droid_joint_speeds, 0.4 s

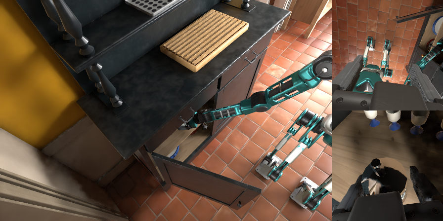R joints 17 24 45 30 -42 -7 50, 376 -698 521, 43 -69 -58, -85 -52 0, 86. L joints 140 -16 -105 32 -39 115 -126, 402 -78 1217, 0 0 -100, 0 -100 0, 94. Torso joints 101. Camera 784 -199 1629, -30 -48 -83, -72 68 -13

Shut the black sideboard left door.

[-0.60, -0.26, -0.37, 1.00, 0.63, -0.47, -0.07, 0.08, 0.00, 0.00, 0.00, 0.00, 0.00, 0.00, 0.00, 0.00, 0.000]
